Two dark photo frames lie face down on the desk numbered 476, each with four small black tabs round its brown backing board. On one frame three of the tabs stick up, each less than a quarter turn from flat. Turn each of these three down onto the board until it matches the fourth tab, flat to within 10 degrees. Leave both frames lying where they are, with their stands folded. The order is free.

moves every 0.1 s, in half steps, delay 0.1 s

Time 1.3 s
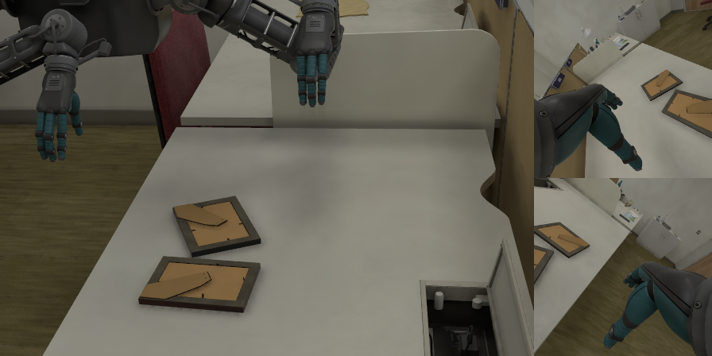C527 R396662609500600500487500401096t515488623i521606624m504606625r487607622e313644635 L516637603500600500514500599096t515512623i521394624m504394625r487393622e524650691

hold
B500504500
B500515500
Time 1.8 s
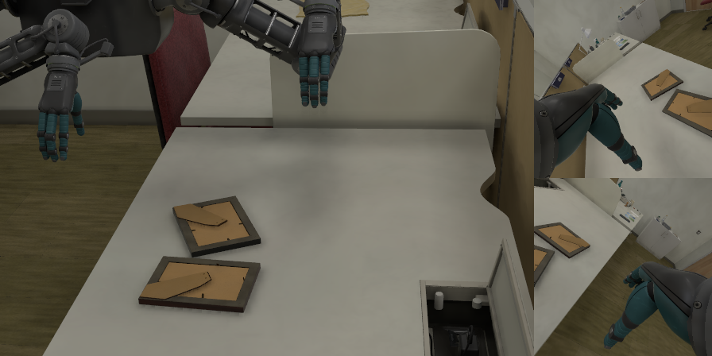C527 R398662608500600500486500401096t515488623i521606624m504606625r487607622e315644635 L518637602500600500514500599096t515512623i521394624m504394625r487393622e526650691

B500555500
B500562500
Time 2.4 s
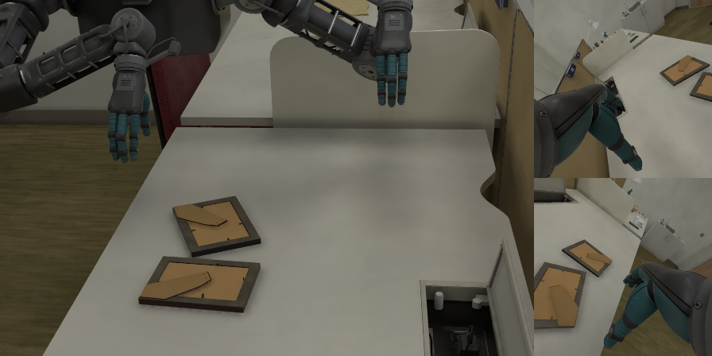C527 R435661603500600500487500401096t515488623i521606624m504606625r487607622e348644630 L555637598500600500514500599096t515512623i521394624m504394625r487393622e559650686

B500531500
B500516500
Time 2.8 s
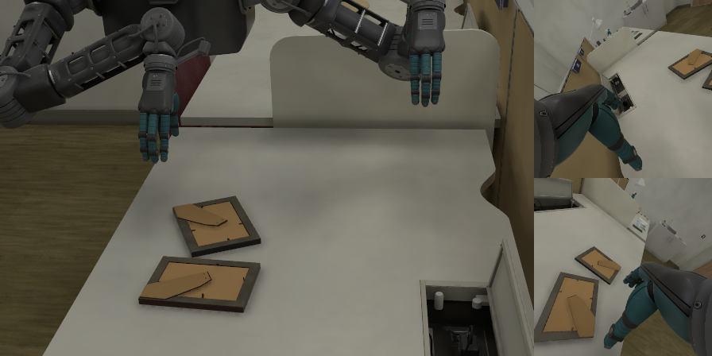C527 R446661602500600500486500401096t515488623i521606624m504606625r487607622e363644628 L566636596500600500514500599096t515512623i521394624m504394625r487393622e573650684

hold
hold
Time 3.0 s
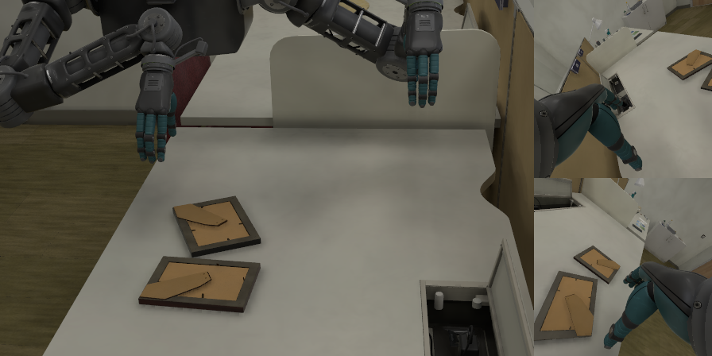C527 R445662602500600500486500401096t515488623i521606624m504606625r487607622e362644628 L565637596500600500514500599096t515512623i521394624m504394625r487393622e573650684

hold
hold
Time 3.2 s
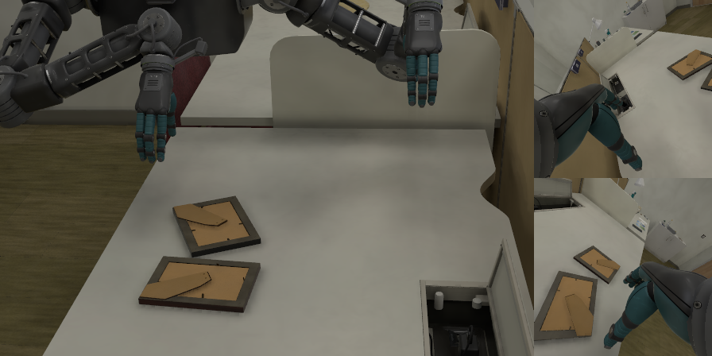C527 R445661602500600500487500401096t515488623i521606624m504606625r487607622e362644629 L565637596500600500514500599096t515512623i521394624m504394625r487393622e572650684

hold
Lt501500500i500499500
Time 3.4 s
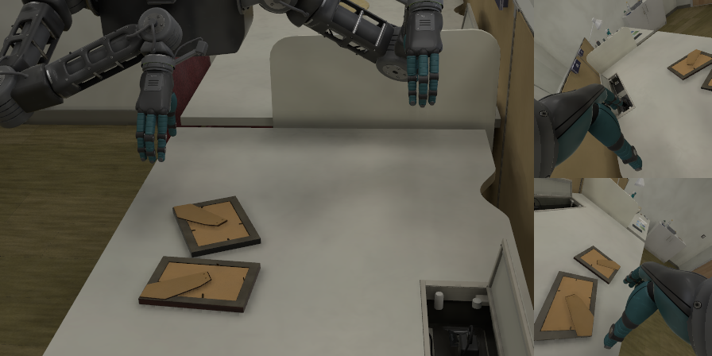C527 R445662602500600500487500401096t515488623i521606624m504606625r487607622e362644629 L565637596500600500514500599096t515512623i521394624m504394625r487393622e572650684

Lt524485503i501491496m500495499r500499500
Lt552455494i502480490m500483497r499490497
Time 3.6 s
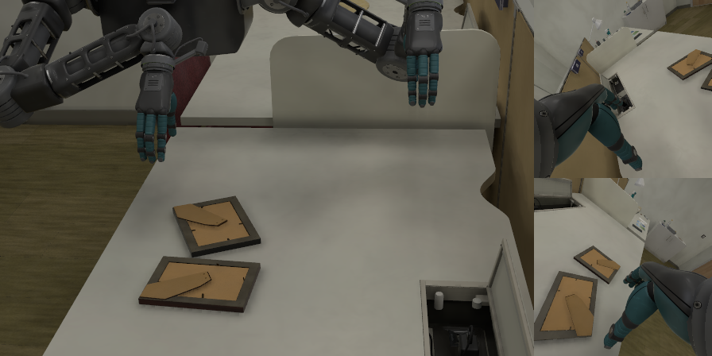C527 R445662602500600500487500401096t515488623i521606624m504606625r487607622e362644629 L565637596500600500514500599096t516512623i521394624m504394625r487393622e573650684

Lt559426475i505465475m500470490r498479491
Lt531410456i505468474m500462481r496475486
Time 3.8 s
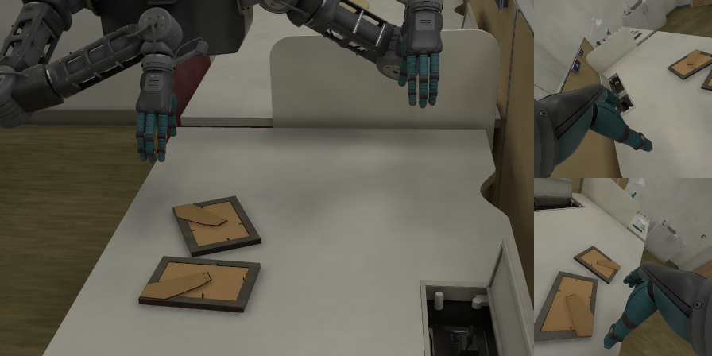C527 R445662602500600500487500401096t515488623i521606624m504606625r487607622e362644629 L565637596500600500514500599090t552488624i522383619m504383624r487388620e573650684

Lt496424457i504481482m500471481r496474481
Lt481454472m500485488
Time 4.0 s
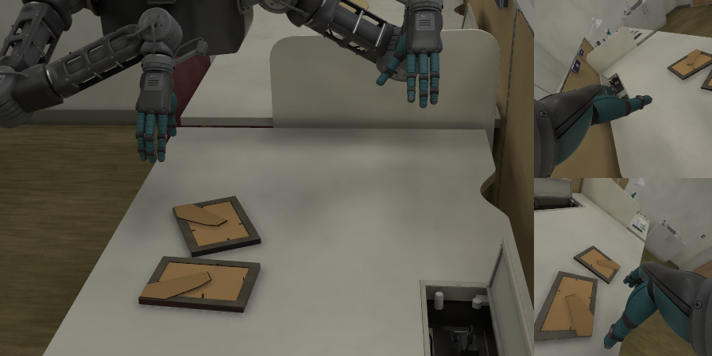C527 R445662602500600500487500401096t515488623i521606624m504606625r487607622e362644629 L565637596500600500514500599055t579430594i526362603m504358612r485370611e573650684

Lt486482488i501497497m501497496r499494495
Lt491497501i501503503m501515511r500505505
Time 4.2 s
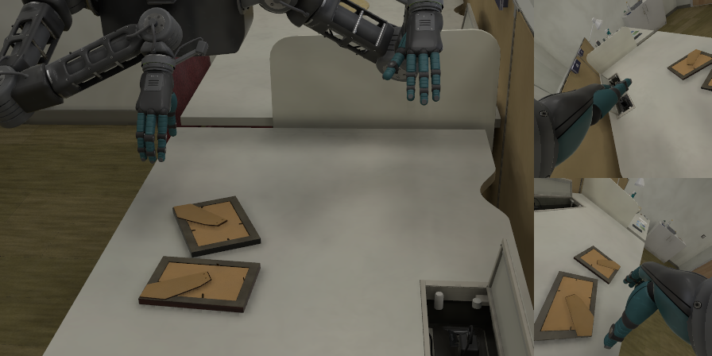C527 R445662602500600500487500401096t515488623i521606624m504606625r487607622e362644629 L565637596500600500514500599031t564401577i527360601m504349605r483359601e573650684

Lt492507510i502515512m501566521r502540520
Lt486514516i502526518m501603490r505588505
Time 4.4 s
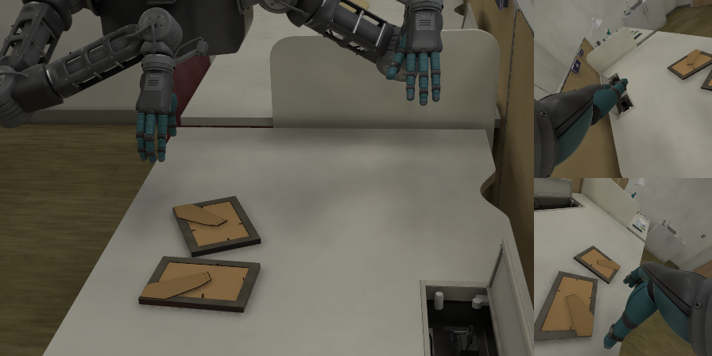C527 R445662602500600500487500401096t515488623i521606624m504606625r487607622e362644629 L565637596500600500514500599026t560400577i527361602m505358611r483363605e573650684

Lt478519515i502520514m501592454r507596461
Lt480517511i501512507m501547441r505562441
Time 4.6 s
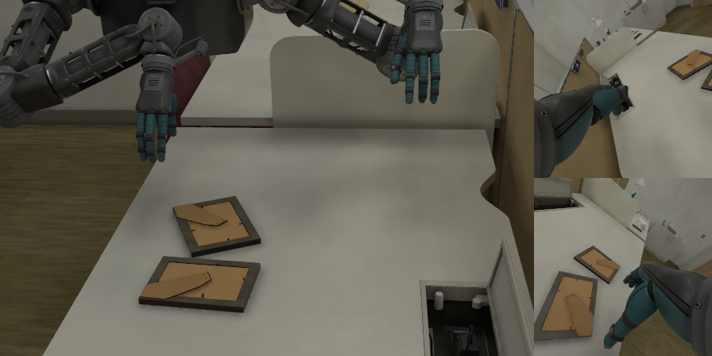C527 R445662602500600500487500401096t515488623i521606624m504606625r487607622e362644629 L565637596500600500514500599000t554406585i528373612m504413625r485400621e573650684

Lt486509505i500508504r503520453
Lt493503501i499507503m500500487r500501484
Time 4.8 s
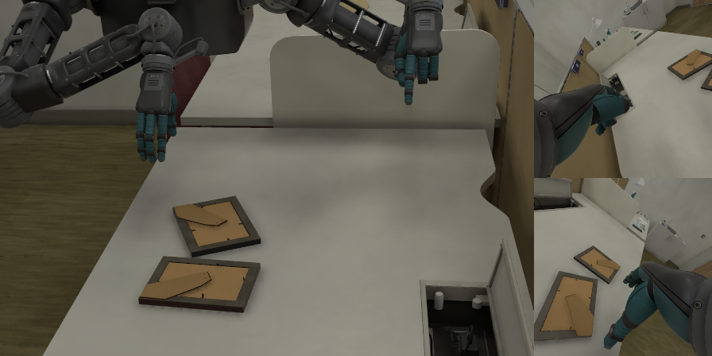C527 R445662602500600500487500401096t515488623i521606624m504606625r487607622e362644629 L565637596500600500514500599000t536419595i529384619m506460572r490463570e573650684

Lt499502500m500500495r500499494
Rt501500500i500501500 Lt500501500r500499495
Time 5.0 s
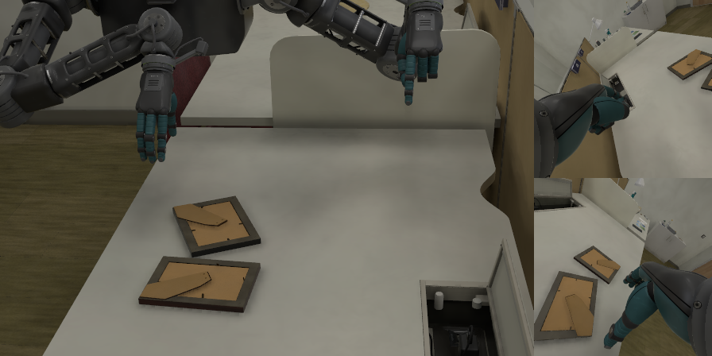C527 R445662602500600500487500401096t515488623i521606624m504606625r487607622e362644629 L565637596500600500514500599000t533420595i529389621m505460566r490464563e573650684

Rt524515503i501509496m500505499r500501500 Lt500502500r500499496
Rt552545494i502520490m500517497r499510496 Lt500501499
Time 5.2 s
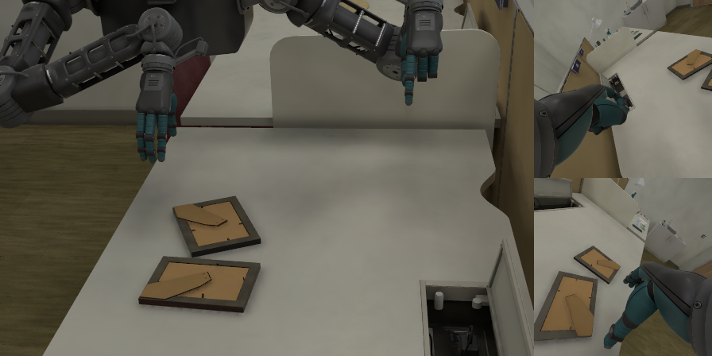C527 R445662602500600500487500401096t516488623i521606624m504606625r487607622e362644629 L565637596500600500514500599000t533421595i528390622m505460564r490462559e573650684

Rt559574475i505535475m500530490r498521491
Rt531590456i505532474m500538481r496526486
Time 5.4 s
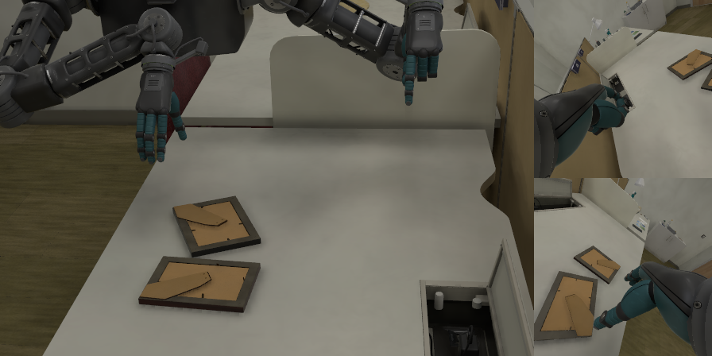C527 R445662602500600500486500401090t552512624i522617619m504617624r487612620e362644629 L565637596500600500514500599000t533422594i528390622m505460564r490462559e573650684

Rt496576457i504519482m501529481r496526482
Rt481546472m501515488
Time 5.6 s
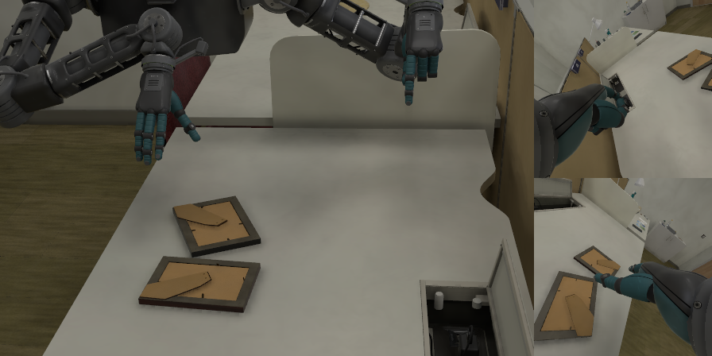C527 R445662602500600500486500401065t579555603i525635606m504636616r485626614e362644629 L565637596500600500514500599000t533422594i528390622m505460564r490462559e573650684

Rt486518488i501503497m500503496r499506495
Rt491503501i501497503m500486511r500495504
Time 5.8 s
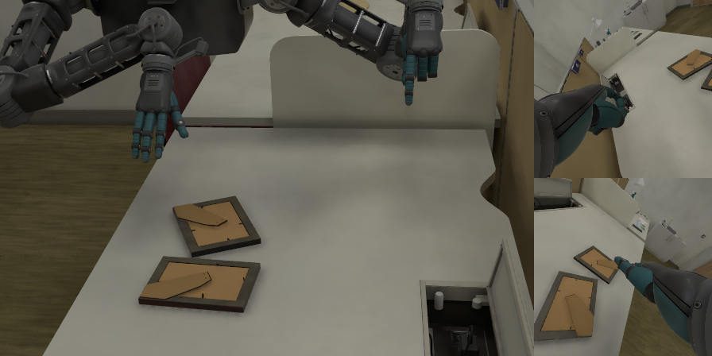C527 R445661602500600500486500401032t564599577i527640601m505651605r483641602e362644629 L565637596500600500514500599000t533422594i528390622m505460564r490462559e573650684

Rt492493510i502485512m500434521r502463520
Rt486486516i502474518m501396490r505414506
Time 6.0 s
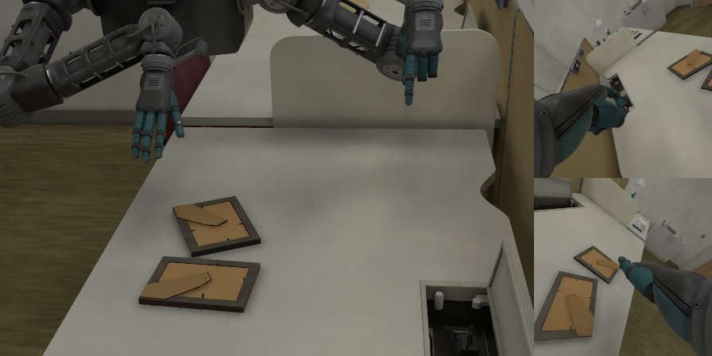C527 R445661602500600500486500401029t561600576i527641601m504648607r483640603e362644629 L565637596500600500514500599000t533422594i528390622m505460564r490462559e573650684

Rt478481515i502480514m501407454r507404463
Rt480483511i501488507m501453440r505435439
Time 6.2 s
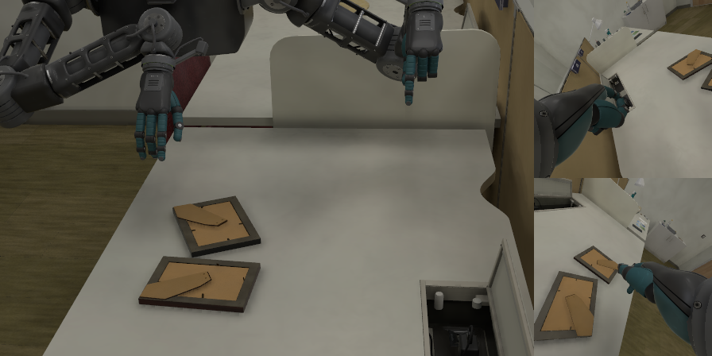C527 R445662602500600500487500401000t551591588i529622615m504564616r486579620e362644629 L565637596500600500514500599000t533422594i528390622m505460564r490462559e573650684

Rt486491505i500491504
Rt495497501m500500487
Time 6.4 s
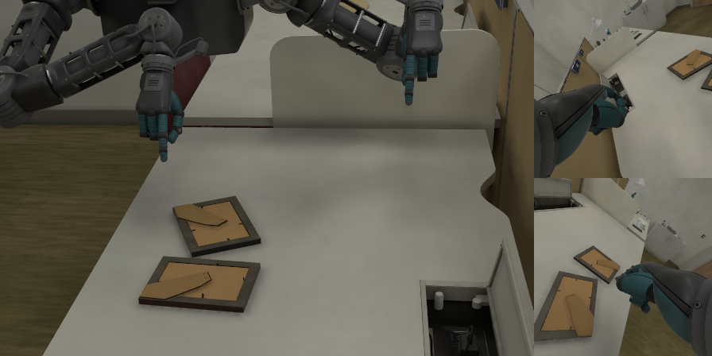C527 R445662602500600500486500401000t536581595i529616619m505540572r490536570e362644629 L565637596500600500514500599000t533422594i528390622m505460564r490462559e573650684

Rt498498499m500500496r500501494
R499502496500496500500 L496506496500504500500
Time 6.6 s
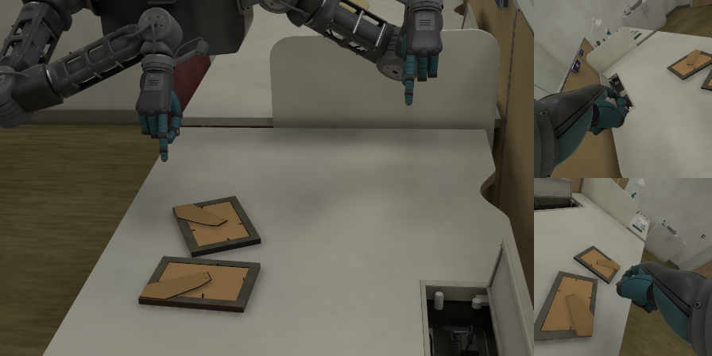C527 R445662602500600500487500401000t533580595i529610621m505540565r490537560e362644629 L565637596500600500514500599000t533422594i528390622m505460564r490462559e573650684

R495510486500484500500 L479522481500512500500
R491520473500472500500 L460540466500522500500
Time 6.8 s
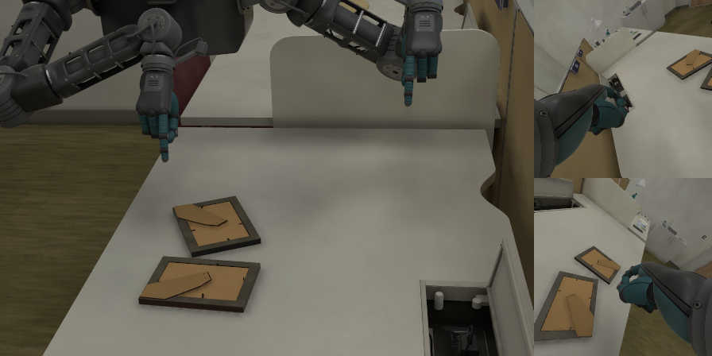C527 R445662601500600500489500401000t533578594i529610621m505540564r490538559e362644629 L565638595500600500515500599000t533422594i528390622m505460564r490462559e573650684

R488528461500466500500 L442554453500528500500
R491532456500466500500 L431562447500528500500
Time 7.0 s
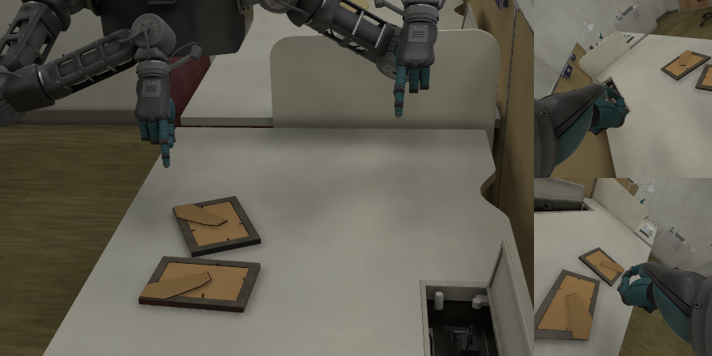C527 R444664598500600500500500400000t533578594i529610621m505540564r490538558e358643630 L560642592500600500524500597000t533422594i528390622m505460564r490462559e573650684

R496536452499466499500 L428564444500528500500
R497538450499466499500 L425564444499528501500
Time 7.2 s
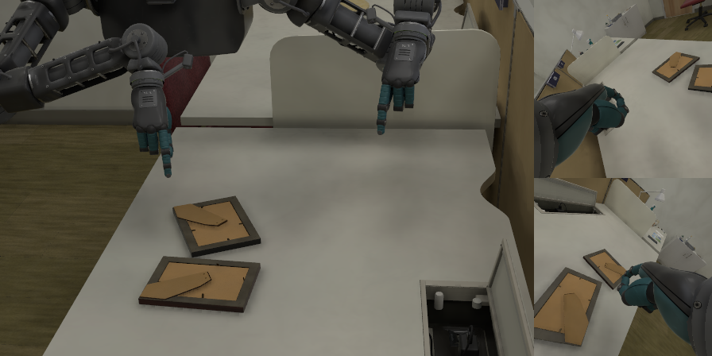C527 R443668594499600500512500401000t533578594i529610621m505540564r490538558e354643631 L552649586500600501533499594000t533422594i528390622m505460564r490462559e573650682

R497536450500466500500 L424564443499528501500
R496534449500466500500 L422564441499528501500
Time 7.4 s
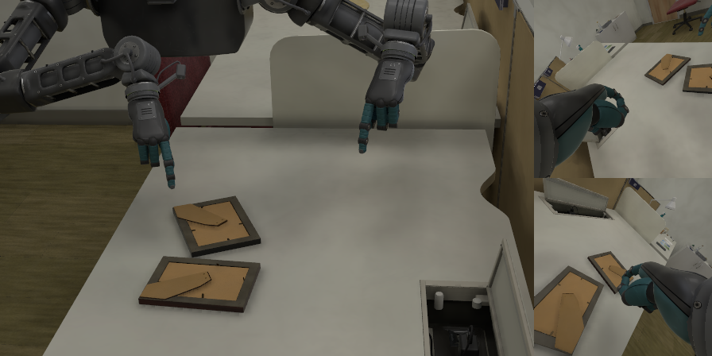C527 R443671589500600500523500403000t533578594i529610621m505540564r490538558e351643632 L545655580500600501543500590000t533422594i528390622m505460564r490462559e574648679

R497532448500466497500e482492504 L422560441497528500500
R499534446500466497500 L422560441499528501500
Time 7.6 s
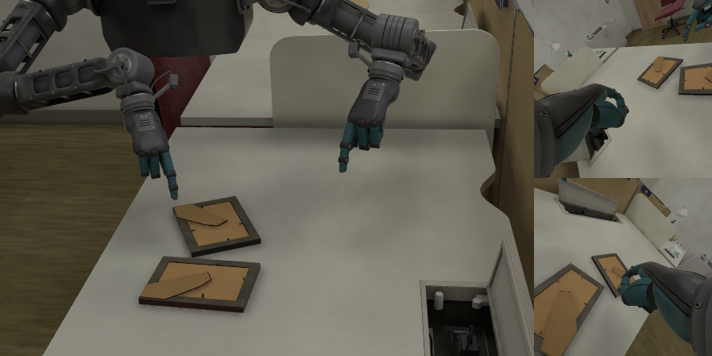C527 R443675583499600500535500406000t533578594i529610621m505540564r490538558e349643633 L537662574500600501551499586000t533422594i528390622m505460564r490462559e575646675

R497534445499466499500 L421562443499528501500
R499534443499466499500 L420562441499528501500
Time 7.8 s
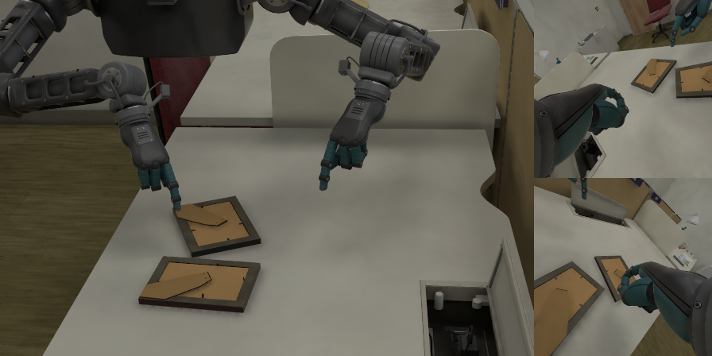C527 R443678578500600500546500411000t533578594i529610621m505540564r490538558e347642633 L529668569500600501560499580000t533422594i528390622m505460564r490462559e575644669

R502536443500468500500 L421560440499526501500
R503536442500468500500 L421560437499526501500
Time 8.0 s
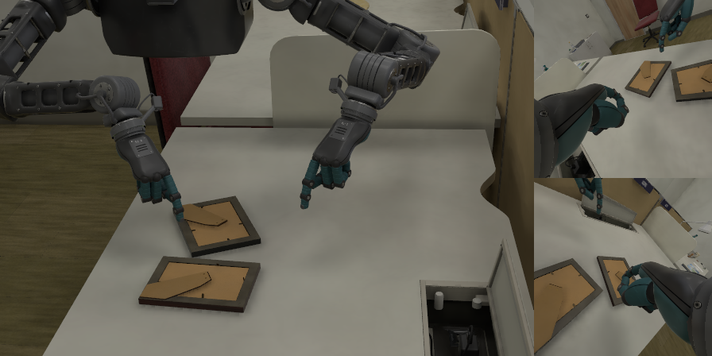C527 R443682572500600500556500417000t533578594i529610621m505540564r490538558e347641633 L521674563500600501567499574000t533422594i528390622m505460564r490462559e573645661

R503534442499466499500 L420560435497528500500
R502532446499470499500 L421558440499526499500
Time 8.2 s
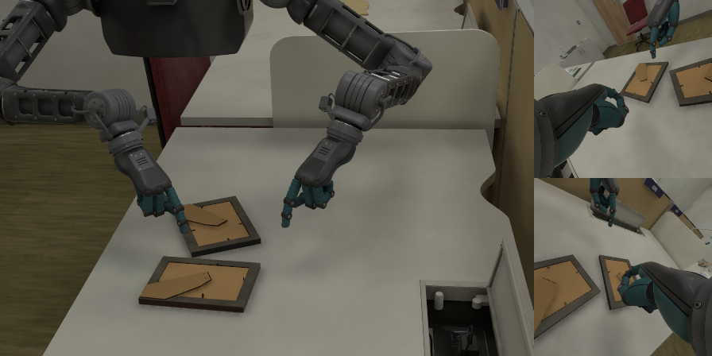C527 R443686566499600500565501424000t533578594i529610621m505540564r490538558e349641632 L514680556500600501574500568000t533422594i528390622m505460564r490462559e568649653

R505528459499482499500 L431550453
R506520472 L449538469
